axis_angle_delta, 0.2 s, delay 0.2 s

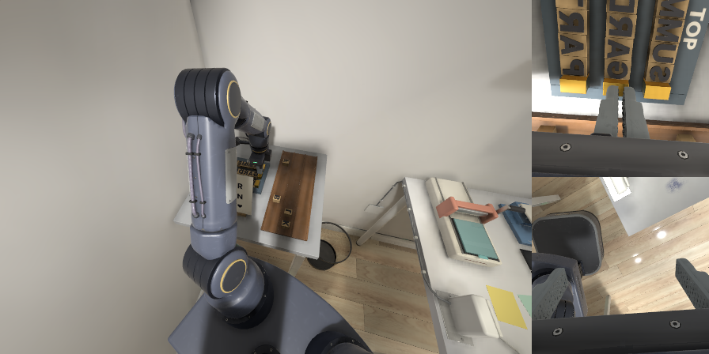R 296 -420 1235, 0 0 -100, 0 -100 0, 110. L 443 373 860, 0 0 -100, 93 37 0, 4. Base. Head 36 52. Camera 32 44 1483, 50 36 -79, 59 -81 0

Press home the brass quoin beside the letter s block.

right position: 0.0 0.0 0.0
left position: 3.3 1.4 -0.2; rotation: -0.95 0.14 -0.28 0.1; gripper: 0.7
head: -0.1 0.0
